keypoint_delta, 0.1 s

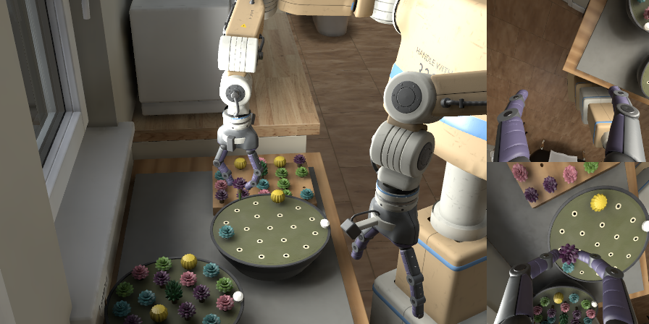R -25 797 1207, 0 100 0, 91 0 -40, 26, tips 0 -20 145, 0 22 146. L 208 684 756, 0 100 0, -47 0 88, 126, tips 0 75 146, 0 -74 147. Base. Camera 982, -1 53 85, 100 2 0

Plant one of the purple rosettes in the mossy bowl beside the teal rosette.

R501499453511501491485501506t500525488i500463482 L500499500500500500500500500 B500500500
